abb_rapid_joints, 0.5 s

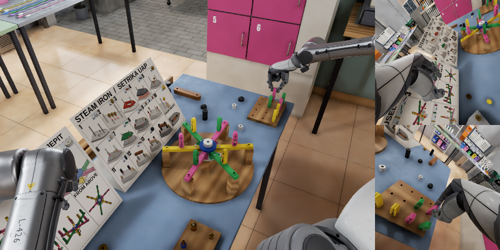R joints 93 66 -107 83 115 -29 -8, 765 -349 83, 0 0 -100, 84 55 0, 0, tips 17 38 134, 17 60 135, 7 49 68, -11 47 60. L joints 110 120 -103 119 110 -56 -7, 484 532 244, 0 0 -100, -92 40 0, 32, tips 15 -27 134, 25 -75 135, 7 -75 135, -11 -44 71. Torso joints 625. Base. Camera -8 464 804, 68 -34 -66, -46 -89 -2
T_ROB_R: MoveAbsJ [92.8,65.7,-107.2,83.4,114.6,-29.1,-8.3], vmax, fine, tool0;
T_ROB_R: g_MoveTo 0.1;
T_ROB_R: Set_thumb [16.6,38.1,133.5];
T_ROB_R: Set_index [17.5,59.9,134.8];
T_ROB_R: Set_middle [6.9,48.9,67.7];
T_ROB_R: Set_ring [-10.8,46.5,60.2];
T_ROB_L: MoveAbsJ [110.4,119.7,-103.3,118.7,109.7,-55.6,-6.6], vmax, fine, tool0;
T_ROB_L: g_MoveTo 32.2;
T_ROB_L: Set_thumb [14.6,-26.5,134.2];
T_ROB_L: Set_index [25.3,-74.8,135.1];
T_ROB_L: Set_middle [6.7,-75.2,135.4];
T_ROB_L: Set_ring [-10.8,-43.6,71.4];
Set_torso [625.3];
Set_base [0.0,0.0,0.0];

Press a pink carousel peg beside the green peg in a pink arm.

T_ROB_R: MoveAbsJ [97.0,67.8,-103.4,82.9,116.1,-37.4,-8.7], vmax, fine, tool0;
T_ROB_R: g_MoveTo 0.0;
T_ROB_R: Set_thumb [19.1,63.9,122.3];
T_ROB_R: Set_index [22.5,34.7,122.7];
T_ROB_R: Set_middle [6.9,48.8,67.3];
T_ROB_R: Set_ring [-10.8,46.9,60.3];
T_ROB_L: MoveAbsJ [110.2,119.7,-103.5,118.7,109.6,-55.3,-6.6], vmax, fine, tool0;
T_ROB_L: g_MoveTo 32.1;
T_ROB_L: Set_thumb [14.4,-25.8,134.2];
T_ROB_L: Set_index [25.3,-74.0,135.1];
T_ROB_L: Set_middle [6.7,-75.6,135.4];
T_ROB_L: Set_ring [-10.8,-43.6,71.5];
Set_torso [627.1];
Set_base [-0.1,0.2,0.0];
